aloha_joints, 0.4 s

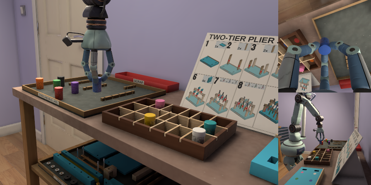R joints -4 5 125 -1 40 -55, 350 28 116, 0 0 -100, 50 87 0, 25, tips 0 -21 146, 17 10 147, -17 10 146. Torso joints 230. Base. Camera 84 -712 280, 48 84 -26, 87 -49 4
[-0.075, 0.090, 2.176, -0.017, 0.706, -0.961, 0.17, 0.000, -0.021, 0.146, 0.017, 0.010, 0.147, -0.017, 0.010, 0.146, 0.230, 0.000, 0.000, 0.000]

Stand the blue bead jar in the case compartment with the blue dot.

[0.124, 0.135, 2.095, 0.030, 0.746, -1.192, 0.07, 0.000, -0.012, 0.143, 0.006, 0.002, 0.140, -0.006, 0.003, 0.141, 0.230, 0.000, 0.000, 0.000]
